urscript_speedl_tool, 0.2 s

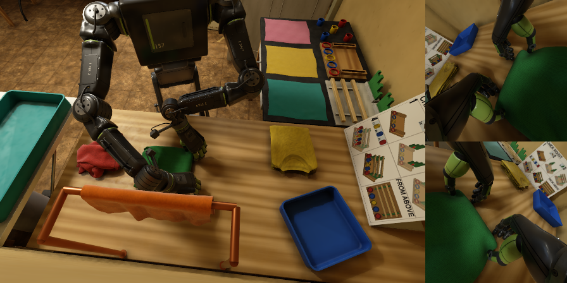R -103 788 271, -6 100 -2, 94 7 32, 39, tips 15 20 124, 21 74 126, 4 74 126, -12 74 122, -27 76 109. L -87 788 416, -5 100 4, -75 -7 65, 39, tips 15 -20 124, 21 -74 125, 4 -74 126, -13 -75 122, -28 -76 110. Base. Camera 812, 0 86 52, 100 0 0

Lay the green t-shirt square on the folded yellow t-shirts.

speedl(in_tool([0.000, 0.001, 0.007, 0.00, 0.00, 0.00]), a=5) # right
rq_move(151) # right
set_thumb([0.000, 0.000, 0.000]) # right
set_index([0.000, 0.000, 0.000]) # right
set_middle([0.000, 0.000, 0.000]) # right
set_ring([0.000, 0.000, 0.000]) # right
set_little([0.000, 0.000, 0.000]) # right
speedl(in_tool([0.000, 0.000, 0.000, 0.00, 0.00, 0.00]), a=5) # left
rq_move(151) # left
set_thumb([0.000, 0.000, 0.000]) # left
set_index([0.000, 0.000, 0.000]) # left
set_middle([0.000, 0.000, 0.000]) # left
set_ring([0.000, 0.000, 0.000]) # left
set_little([0.000, 0.000, 0.000]) # left
set_base([0.000, 0.000, 0.00])
